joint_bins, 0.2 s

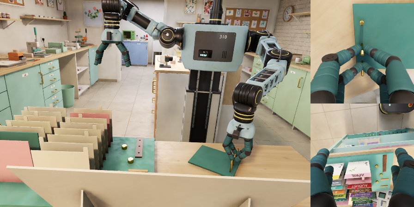R joints 17 120 -14 110 -61 86 100, 364 -449 300, 0 0 -100, 0 100 0, 112, tips 19 -66 131, 19 66 131, -19 66 131, -19 -66 131. L joints 76 2 -94 42 -96 77 -76, 580 43 39, 0 0 -100, -47 -88 0, 0, tips 19 8 131, 19 -8 131, -19 -4 129, -19 4 130. Torso joints 730. Base. Camera 1240 -190 441, -94 -8 -33, -10 99 4

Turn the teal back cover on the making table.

128 128 128 128 128 128 128 255 128 128 128 128 128 128 128 128 128 128 128 128 128 128 128 128 128 128 128 12 128 136 130 129 115 132 128 119 131 128 138 131 128 128 128 128
